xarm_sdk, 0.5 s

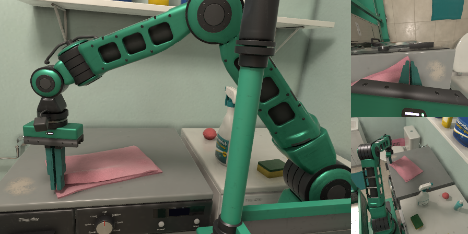R 436 567 881, 0 0 -100, 21 98 0, 4. Camera -219 408 1266, 94 -21 -28, -20 -98 7
arm.set_servo_cartesian([436.1, 567.1, 881.2, 179.9, 0.0, 168.0])
arm.set_gripper_position(30)

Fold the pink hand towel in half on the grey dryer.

arm.set_servo_cartesian([435.6, 567.3, 872.5, 179.8, 0.0, 168.0])
arm.set_gripper_position(43)
